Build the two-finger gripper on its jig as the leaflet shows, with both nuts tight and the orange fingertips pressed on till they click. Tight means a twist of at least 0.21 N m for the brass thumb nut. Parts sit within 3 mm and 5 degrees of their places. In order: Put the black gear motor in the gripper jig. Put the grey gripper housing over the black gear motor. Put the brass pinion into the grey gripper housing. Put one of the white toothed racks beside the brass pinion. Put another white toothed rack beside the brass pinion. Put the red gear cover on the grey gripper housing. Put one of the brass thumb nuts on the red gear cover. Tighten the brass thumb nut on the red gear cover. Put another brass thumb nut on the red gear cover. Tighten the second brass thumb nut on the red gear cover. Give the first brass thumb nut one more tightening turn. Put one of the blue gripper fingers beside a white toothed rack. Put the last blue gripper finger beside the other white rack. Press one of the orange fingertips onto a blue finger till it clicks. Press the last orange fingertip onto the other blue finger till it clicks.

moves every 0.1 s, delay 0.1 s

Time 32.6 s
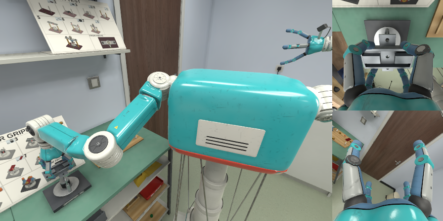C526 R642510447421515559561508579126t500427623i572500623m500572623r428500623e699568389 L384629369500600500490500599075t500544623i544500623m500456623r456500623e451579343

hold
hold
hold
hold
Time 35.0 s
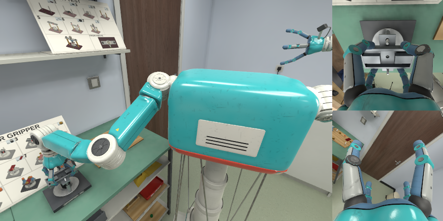C526 R642510447421514559561508579126t500427623i572500623m500572623r428500623e698568389 L384638369499600500490500600075t500544623i544500623m500456623r456500623e452584346

L500503500i483498497r516498497e501508505
L500503500i483498497r516498497e501507505
L500504500i483498497r516498497
L500504500i483498497r516498497
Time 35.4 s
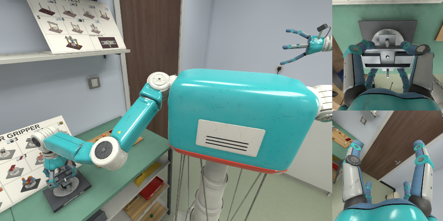C526 R642510447421515559561508579126t500427623i572500623m500572623r428500623e698568389 L383640369499600500490500600075t500544623i544500623m500456623r456500623e453587347

L500503500i483498497r516498497
L500502500i483498497r516498497
Li483498497r516498497
Li483498497r516498497
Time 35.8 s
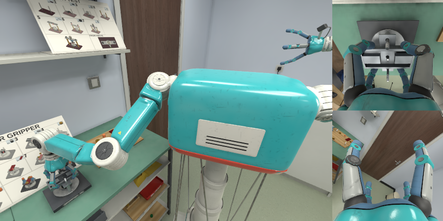C526 R642510447421514559561508579126t500427623i572500623m500572623r428500623e698568389 L383642369499600500490500600075t500544623i544500623m500456623r456500623e453587348

Li483498497r516498497
Li483498497r516498497
Lt500495499i491499499m500509499r508499499
Lt500499500i499500500m500500501r500500501
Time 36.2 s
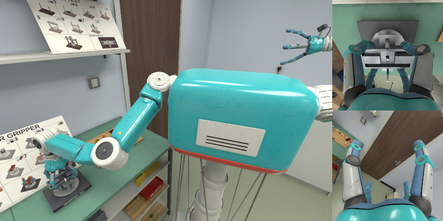C526 R642510447421514559561508579126t500427623i572500623m500572623r428500623e698568389 L383642369499600500490500600075t500545623i544500623m500456623r456500623e453587348

Lt500501500i501500500m500499500r499500500
Lt500503500i502500500m500498500r498500500
L500497500t500504500i503500500m500497500r497500500
L500491500t500505500i505500500m500495500r495500500
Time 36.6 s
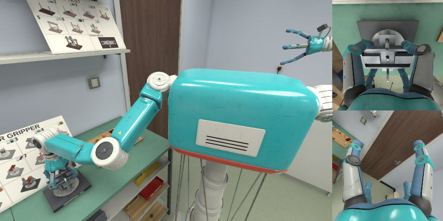C526 R642510447421514559561508579126t500427623i572500623m500572623r428500623e698568389 L384642369499600500490500600081t500547623i546500623m500453623r454500623e453587348

L500484500t500503500i505500500
L500480500t500501500i503500500m500498500
L500484500
L500492500
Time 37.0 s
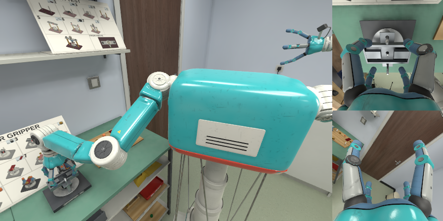C526 R642510447421514559561508579126t500427623i572500623m500572623r428500623e698568389 L383635369499600500490500600088t500551623i551500623m500449623r450500623e452584346

hold
hold
L504489507499499503500t500495500i495500500m500504500r504500500
L510480516498500507500t500487500i488500500m500511500r512500500e511503495
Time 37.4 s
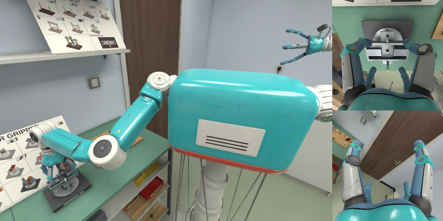C526 R642510447421514559561508579126t500427623i572500623m500572623r428500623e698568389 L384634369499600500490500600088t500550623i550500623m500449623r450500623e453584345

L519483529496500512500i488500500m500511500r512500500e521512496
L526493540496500517500t500488500i488500500m500512500r512500500e528520499
L529501547497500520500t500490500i489500500m500512500r512500500e531525504
L531504551499500519500t500497500i496500500m500505499r505500500e529528510
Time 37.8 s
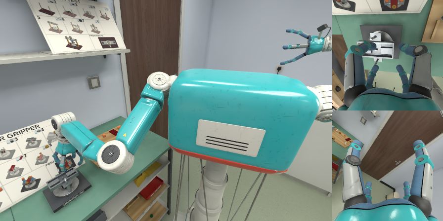C526 R642510447421514559561508579126t500427623i572500623m500572623r428500623e698568389 L393629383477597495490503599060t500536623i537500623m500462624r463500623e464592344

L531504552503501509500t500493499i489500498m500511498r511500498e515525516
L530505551505501497500t500499500i499500500m500502500r501500500e498521520
L529506551505501488500t500495499i494500499m500507499r507500499e482514522
L528505551505500483500t500501501i501500501m500499501r499500501e467500517
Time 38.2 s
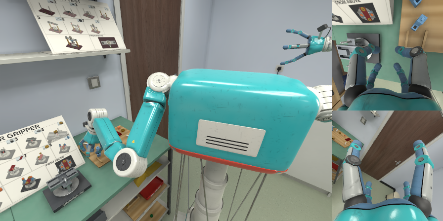C526 R642510447421514559561508579126t500427623i572500623m500572623r428500623e699568389 L407631405470595500490497599047t500530623i530500622m500470623r470500623e465601352

L528505552503500482500t500501501e456488514
L528507549501500484500m500498501e454484516
L527512545499500488500e460486519
L524518539499500492500e470491520
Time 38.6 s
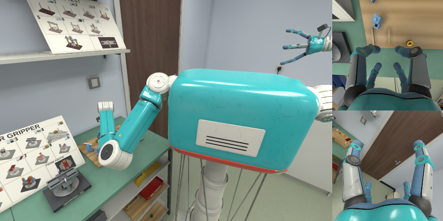C526 R642510447421514559561508579126t500427623i572500623m500572623r428500623e699568389 L421635427494600502490498599047t500531623i530500623m500470623r470500623e447595361

L517524528e485501517
L510527516500500498500
L505523508
L501517503
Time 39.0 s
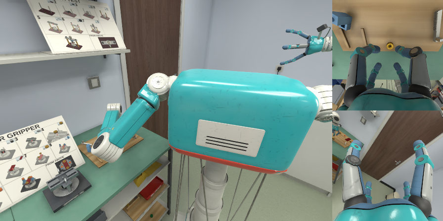C526 R642510447421514559561508579126t500427623i572500623m500572623r428500623e699568389 L429645438500600500490500599048t500531624i530500623m500470624r470500623e444597367

L500509500
hold
hold
hold
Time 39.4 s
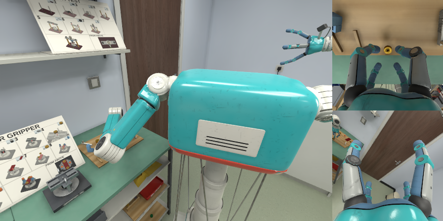C526 R642510447421514559561508579126t500427623i572500623m500572623r428500623e699568389 L429649438500600500490500599048t500531624i530500623m500470624r470500623e444598367

hold
L500508500t500494500i495500500m500506500r505500500
L500517500
L500520500t500494500i495500500m500506500r505500500
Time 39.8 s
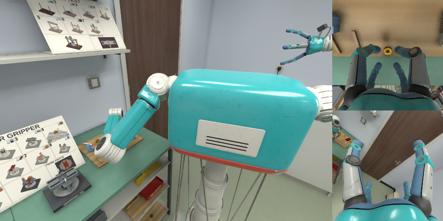C526 R642510447421514559561508579126t500427623i572500623m500572623r428500623e699568389 L429653438500600500490500599040t500526624i527500623m500473624r473500623e445599367

L501518500t500494500i495500500m500506500r505500500
L501511500t500494500i495500500m500506500r505500500
Lt500494500i495500500m500506500r505500500
Lt500494500i495500500m500506500r506500500
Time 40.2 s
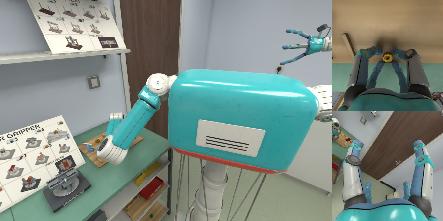C526 R642510447421514559561508579126t500427623i572500623m500572623r428500623e699568389 L429658438500600500490500599026t500519624i522500623m500480624r479500623e447600367

L499499500t500494500i495500500m500506500r506500500
Lt500494500i495500500m500506500r506500500
L500499500t500494500i494500500m500507500r506500500
Lt500499499i494500500m500502499r506500500
